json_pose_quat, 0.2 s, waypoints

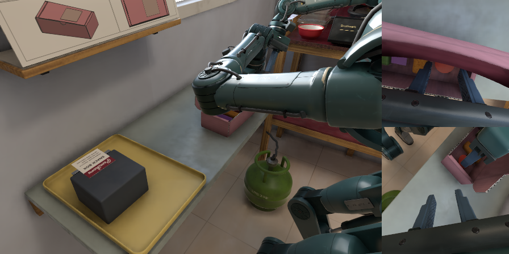R 448 -215 120, -3 53 -85, 47 76 46, 36. L 444 -65 60, 17 1 -98, 4 -100 0, 48. Base. Camera 68 621 475, 54 -61 -58, -76 -65 -2
{"right": {"position": [0.448, -0.215, 0.120], "rotation": [0.082, -0.229, -0.933, -0.265], "gripper": 0.036}, "left": {"position": [0.444, -0.065, 0.060], "rotation": [0.002, -0.996, -0.021, -0.087], "gripper": 0.048}, "base": [0.000, 0.000, 0.000]}

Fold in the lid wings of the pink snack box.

{"left": {"position": [0.443, -0.066, 0.077]}}
